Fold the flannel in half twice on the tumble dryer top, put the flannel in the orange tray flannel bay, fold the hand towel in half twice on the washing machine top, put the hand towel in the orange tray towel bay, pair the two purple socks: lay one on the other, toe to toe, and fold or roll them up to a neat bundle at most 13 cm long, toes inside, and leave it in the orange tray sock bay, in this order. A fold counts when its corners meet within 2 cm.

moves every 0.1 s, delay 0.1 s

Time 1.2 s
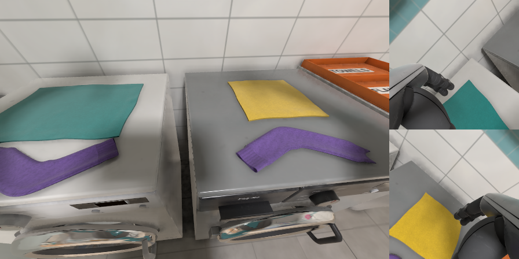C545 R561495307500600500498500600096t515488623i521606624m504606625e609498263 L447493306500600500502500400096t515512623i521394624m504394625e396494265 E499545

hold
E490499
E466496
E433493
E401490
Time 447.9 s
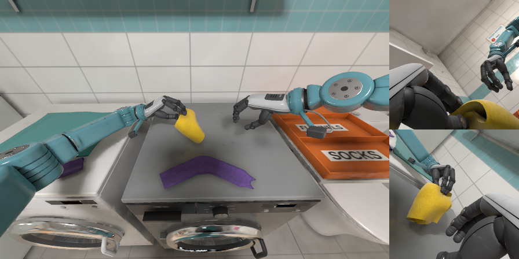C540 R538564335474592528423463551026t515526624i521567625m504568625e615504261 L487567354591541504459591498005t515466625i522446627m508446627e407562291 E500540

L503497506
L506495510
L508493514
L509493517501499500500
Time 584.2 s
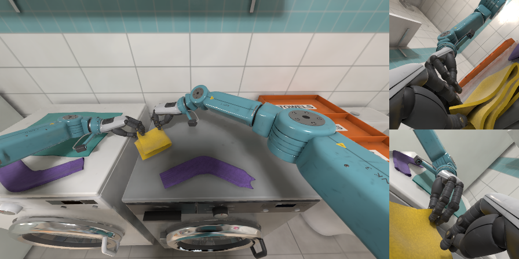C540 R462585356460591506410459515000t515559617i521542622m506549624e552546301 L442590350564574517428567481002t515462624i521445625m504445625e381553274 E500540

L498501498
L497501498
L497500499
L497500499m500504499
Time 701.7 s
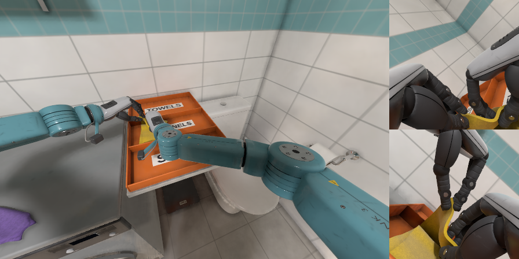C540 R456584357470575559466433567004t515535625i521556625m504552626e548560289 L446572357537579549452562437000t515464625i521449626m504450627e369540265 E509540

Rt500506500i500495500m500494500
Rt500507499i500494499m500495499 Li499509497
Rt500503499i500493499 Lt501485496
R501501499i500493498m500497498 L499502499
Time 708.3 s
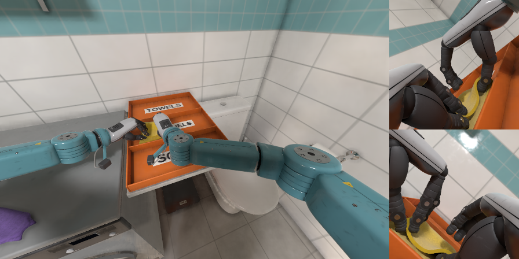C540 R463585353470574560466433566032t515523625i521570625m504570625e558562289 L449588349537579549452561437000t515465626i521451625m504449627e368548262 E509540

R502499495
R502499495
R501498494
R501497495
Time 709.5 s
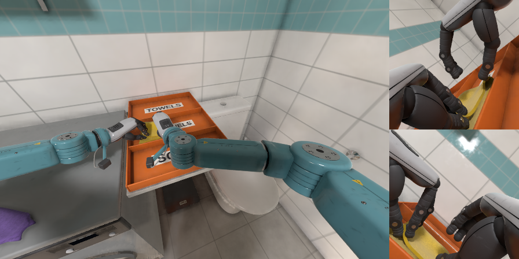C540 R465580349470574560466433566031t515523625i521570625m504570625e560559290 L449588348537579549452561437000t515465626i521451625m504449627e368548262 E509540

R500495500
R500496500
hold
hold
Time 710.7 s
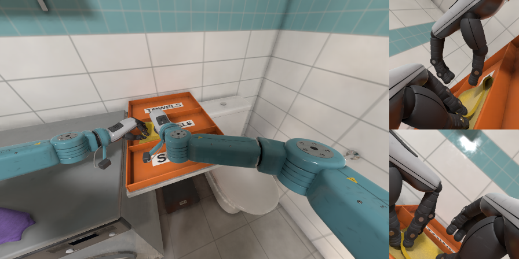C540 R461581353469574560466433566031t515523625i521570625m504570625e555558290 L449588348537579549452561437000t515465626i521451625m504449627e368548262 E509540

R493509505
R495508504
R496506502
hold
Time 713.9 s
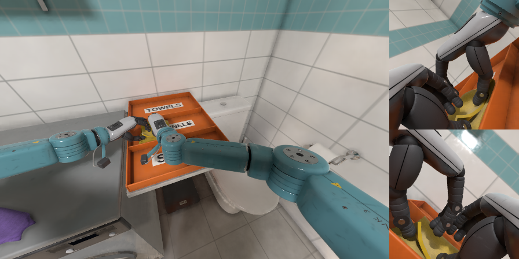C540 R458586355470575559467433567031t515524625i521570625m504570625e551562289 L449587348537579549452561437021t516471624i521435625m504435625e368547262 E509540

hold
Rt500498500 L498500499
L497500497501500500500
L497499496
L497499496
L496498496
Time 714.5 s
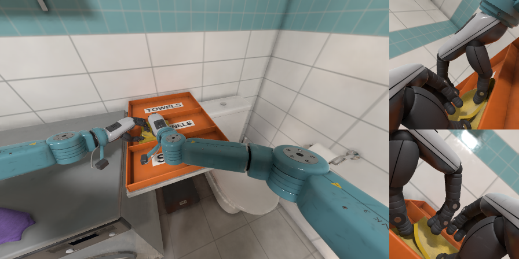C540 R458586355470575559467433567031t515524624i521570625m504570625e551562289 L448587347537579550452562437021t516471624i521435625m504435625e367547260 E509540

L496497496
L496497496
L497498496
L497498497
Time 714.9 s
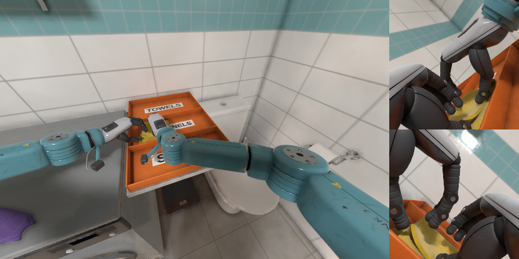C540 R458586355470575559467433567031t515524624i521570625m504570625e551562289 L446585345537579550452562437021t516471624i521435625m504435625e367546257 E509540

L497497497
L498497497
L499497497
hold
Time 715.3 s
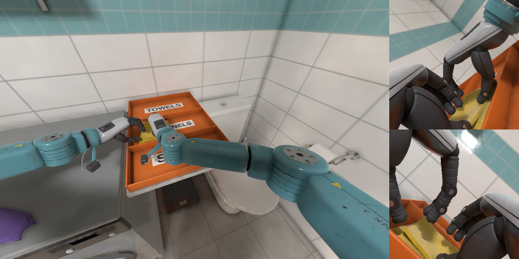C540 R458586355470575559467433567031t515524624i521570625m504570625e551562289 L445584344537579550452562437021t516471624i521435625m504435625e366545256 E509540

hold
R500497500 L499497501
R501493500 L498492501
R503487500e504489503 L497487503
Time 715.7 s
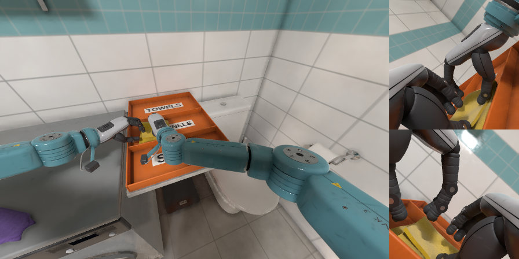C540 R458585355470575559466433567031t515523624i521570625m504570625e552561289 L445583344537579550452562437021t516471624i521435625m504435625e366544255 E509540

R505483501500499499500 L498483505499500500500
R507482503499494499500t500501500 L498483508
R508484505498488499500 L498485510498500501500
R510485508498485498500 L498486512497500502500
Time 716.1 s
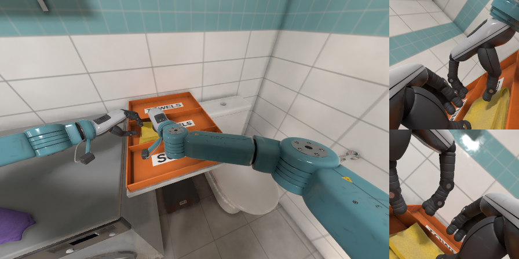C540 R460579356467575557462434565032t515523624i521570625m504570625e557555291 L443577347537579549452561437021t515471624i521435625m504435625e366543256 E509540

R512486510498485498500 L499486512497500502500
R514487511498486499500 L499487512498500502500
R514489511497488499500 L499489512
R511491509498490499500 L500492510499500501500
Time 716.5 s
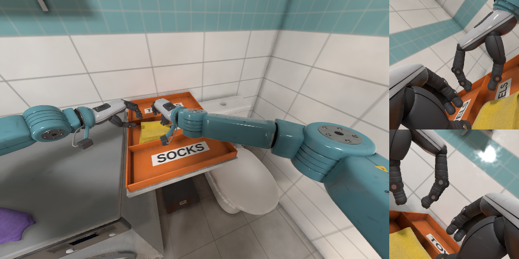C540 R465573359458578547447437557031t515524624i521570625m504570625e564544292 L443571352534582546451557435021t515471624i521435625m504435625e367543260 E509540

R507493507499493499500 L500494507
R504496504 L499497503499500500500
L499499501
hold
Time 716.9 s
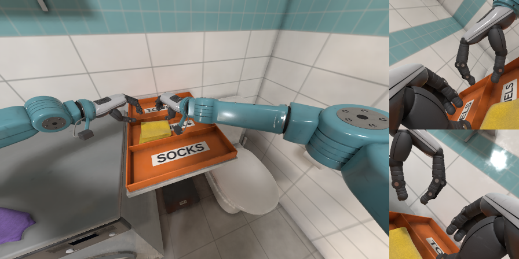C540 R468571362455579542442439554031t515524624i521570625m504570625e565539292 L443569354534583545450556434021t515471624i521435625m504435625e368542262 E509540

hold
B500501501
B497506508
B491516522
L498500499 B485528538
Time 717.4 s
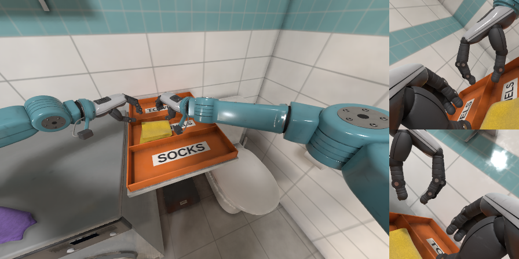C540 R468571362455579542442439554031t515524624i521570625m504570625e562539292 L442569354534583544450556434021t515471624i521435625m504435625e365542259 E509540

B480537552
R497500499500500500500 B476544561
B473548567
B471549569
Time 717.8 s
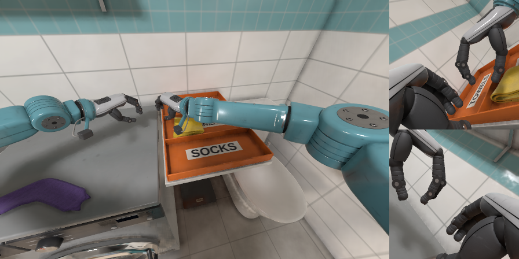C540 R468571361455579542442439554031t515524624i521570625m504570625e559539293 L443569354534583544450556434021t515471624i521435625m504435625e363542257 E509540

B472547567
B476543560
B480536550
R502500501 B485527538
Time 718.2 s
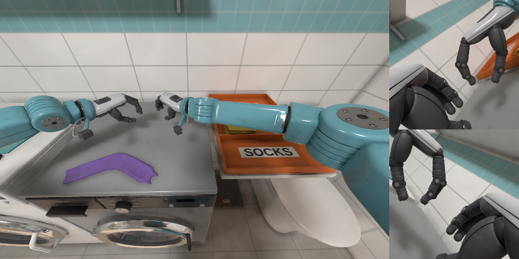C540 R468571361455579542442439554031t515524624i521570625m504570625e562539292 L443569354534583545450556434021t515471624i521435625m504435625e365542259 E509540

B491516523
B497506508
B501504501
B501509499
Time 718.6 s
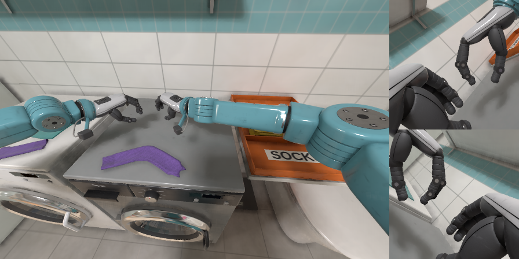C540 R468571362455579542442439554031t515524624i521570625m504570625e565539292 L443569354534583545450556434021t515471624i521435625m504435625e368542262 E509540

B501516500
B500524501
B500530502
B500536502
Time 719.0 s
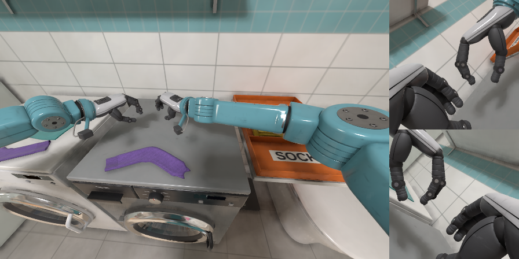C540 R467571362455579542442438554031t515524624i521570625m504570625e563539292 L443569354534583545450556434021t515471624i521435625m504435625e366542262 E509540

B501541502
B501546502
B501550502
B501555502
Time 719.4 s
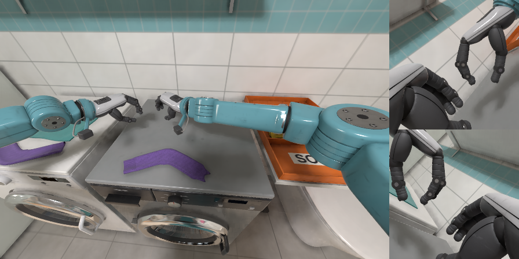C540 R468571362455579542442439554031t515524624i521570625m504570625e562539292 L443569354534583545450556434021t515471624i521435625m504435625e365542262 E509540

B501559502
B501562502
B501565503
B501568503
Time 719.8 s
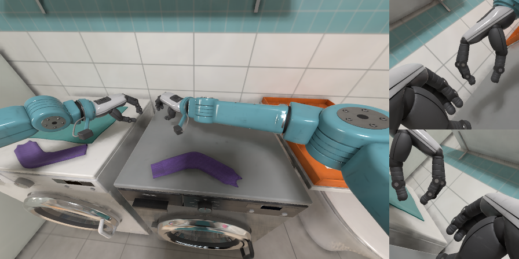C540 R468571362455579542442439554031t515524624i521570625m504570625e561539293 L443569354534583545450556434021t515471624i521435625m504435625e364542262 E509540

B501570503
B501571502
B501572502
B501572503
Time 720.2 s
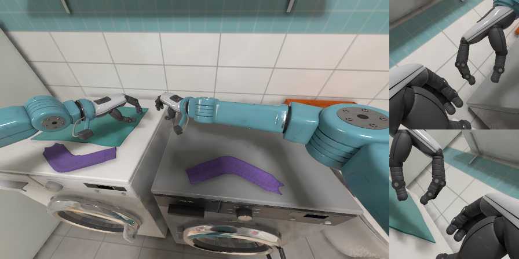C540 R468571362455579542442439554031t515524624i521570625m504570625e561539293 L443569354534583544450556434021t515471624i521435625m504435625e364542262 E509540

B501572503
B501571503
B501570503
B501568503
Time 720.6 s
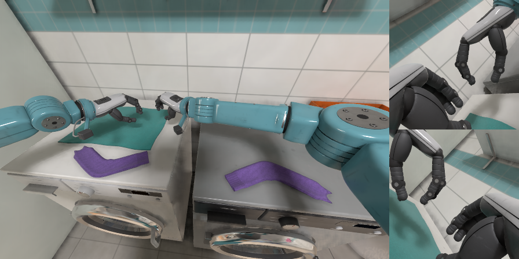C540 R468571362455579542442439554031t515524624i521570625m504570625e561539293 L443569354534583544450556434021t515471624i521435625m504435625e364542262 E509540

B501565502
B501561502
R501500500 B501558502
B501554502
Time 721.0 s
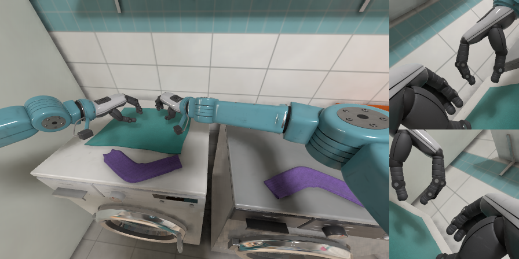C540 R468571362455579542442439554031t515524624i521570625m504570625e562539292 L443569354534583544450556434021t515471624i521435625m504435625e365542262 E509540

B501550502
B501545502
B501540502
B501534501
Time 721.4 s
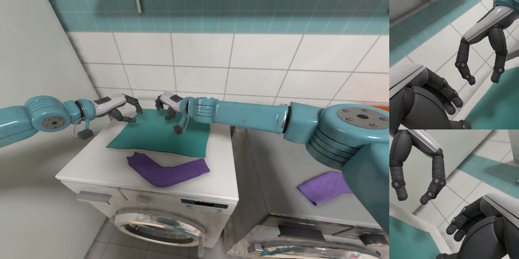C540 R468571362455579542442439554031t515524624i521570625m504570625e563539292 L443569354534583544450556434021t515471624i521435625m504435625e366542262 E509540

B500528501
B500522501
B500516501
B500509500
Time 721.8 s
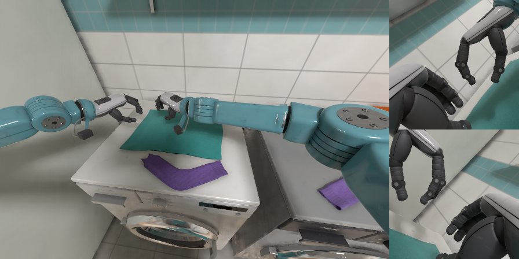C540 R468571362455579542442439554031t515524624i521570625m504570625e565539292 L443569354534583545450556434021t515471624i521435625m504435625e367542262 E509540

hold
B500501500
B500502500
B500503500
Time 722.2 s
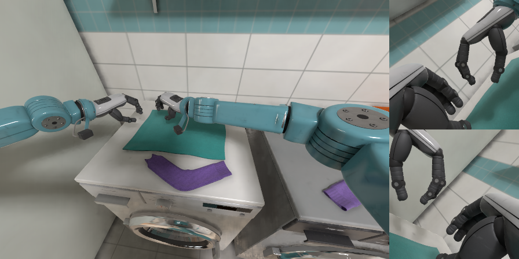C540 R468571362455579542442439554031t515524624i521570625m504570625e565539292 L443569354534583545450556434021t515471624i521435625m504435625e367542262 E509540

B500503501
B501504501
B501505500
B500506500
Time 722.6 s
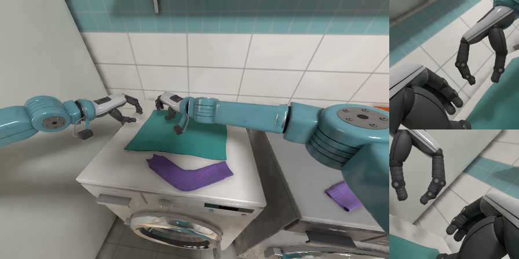C540 R468571362455579542442439554031t515524624i521570625m504570625e565539292 L443569354534583545450556434021t515471624i521435625m504435625e368542262 E509540

B500507500
B500508500
B500508500
B500508500
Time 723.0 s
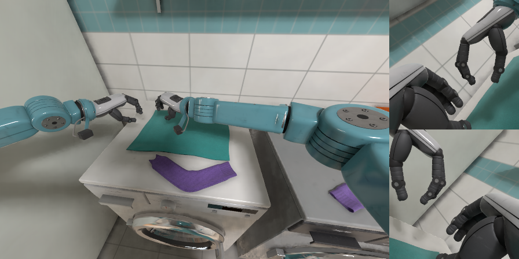C540 R468571362455579542442439554031t515524624i521570625m504570625e565539292 L443569354534583545450556434021t515471624i521435625m504435625e367542262 E509540

B500509501
B500510501
B500510500
B500510500
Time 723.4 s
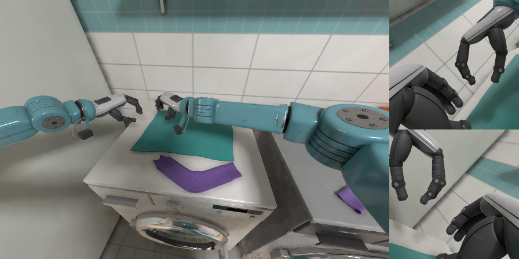C540 R468571362455579542442439554031t515524624i521570625m504570625e565539292 L443569354534583545450556434021t515471624i521435625m504435625e368542262 E509540

B500510500
B500511501
B501511501
B501511500
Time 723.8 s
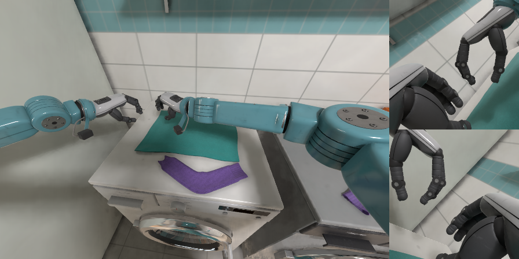C540 R468571362455579542442439554031t515524624i521570625m504570625e564539292 L443569354534583545450556434021t515471624i521435625m504435625e367542262 E509540

B500510500
B500510500
B500510501
B500510501
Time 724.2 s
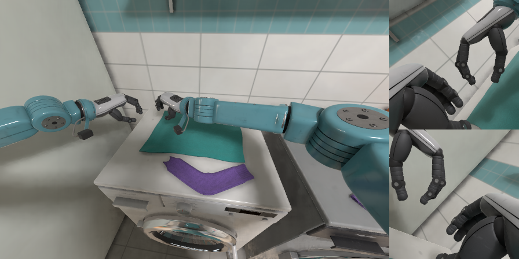C540 R468571362455579542442439554031t515524624i521570625m504570625e564539292 L443569354534583545450556434021t515471624i521435625m504435625e367542262 E509540

B500509500
B500509500
B500508500
B500508500
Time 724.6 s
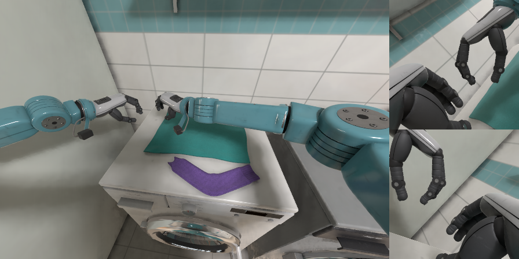C540 R468571362455579542442439554031t515524624i521570625m504570625e565539292 L443569354534583545450556434021t515471624i521435625m504435625e367542262 E509540

B500507500
B500506501
B500505501
B500505500
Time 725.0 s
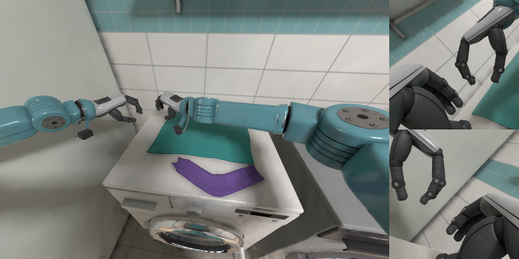C540 R468571362455579542442439554031t515524624i521570625m504570625e565539292 L443569354534583545450556434021t515471624i521435625m504435625e368542262 E509540

B501504500
B501503500
hold
B499501500
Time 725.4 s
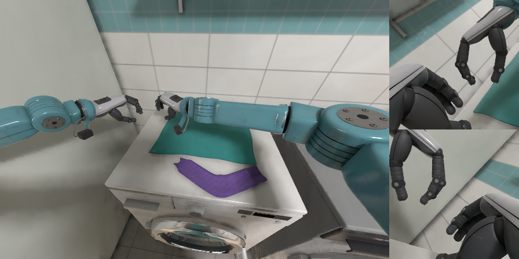C540 R468571362455579542442439554031t515524624i521570625m504570625e565539292 L443569354534583544450556434021t515471624i521435625m504435625e368542261 E509540

hold
hold
hold
hold
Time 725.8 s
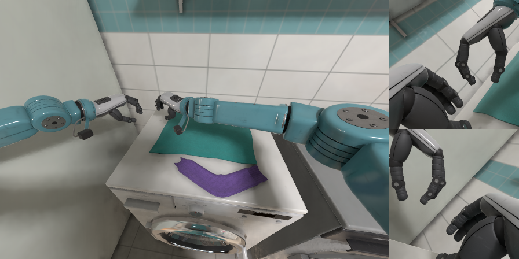C540 R468571362455579542442439554031t515524624i521570625m504570625e565539292 L443569354534583545450556434021t515471624i521435625m504435625e368542262 E509540

hold
hold
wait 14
R506499500499502500500t500497500i500503500m500503500 L502500502500499500500t500503500i500497500m500497500
R512497500499504499500t500496500i500504500m500504500 L504500505499498501500t500509500i500492500m500491500
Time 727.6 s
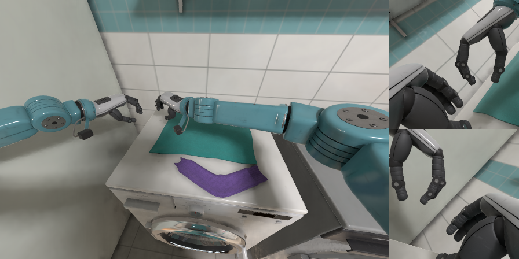C540 R469571361456579542443439555032t515523624i521570625m504571625e566539292 L443569354534583545451556433022t515472624i521434625m504435625e368542262 E509540

R520495501498506499500 L506500508498497501500i500492500
R526494501498508498500 L507500511498496501500i500494500
R531493501497511498500 L510500514497495502500
R534494501496512498500 L511499516497494502500
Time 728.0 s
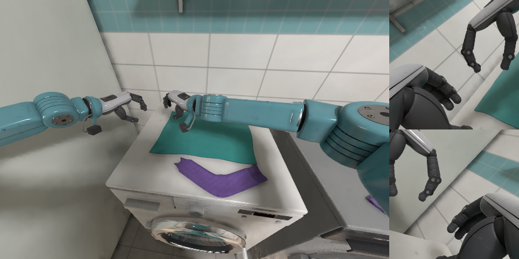C540 R479568362463581545448442563039t515520624i521574625m504574625e573537291 L446569359530585543453552429038t515480624i521426625m504426625e371543268 E509540

R537496503496512498500e520487494 L512498516497494502500
R538497504496512497500 L512500515497493502500
R537498503496513497500 L513500515497494503500
R537499503496513497500 L513501515497494503500
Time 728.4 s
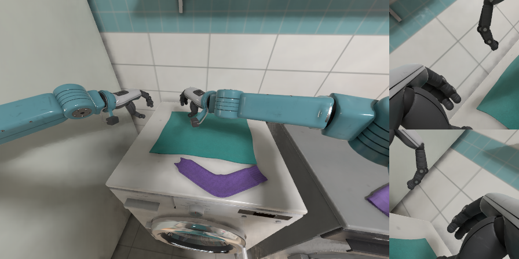C540 R495567363474585546459447575039t515520624i521574625m504574625e582532288 L451569365523588541458547422039t515480624i521426625m504426625e376544277 E509540

R537499504496512497500 L513500516497494502500
R537499505496512498500 L512500516496494502500
R536500506495512498500e512490494 L513500515495494502500
R537501508493512498500 L514501514495493502500e520495521
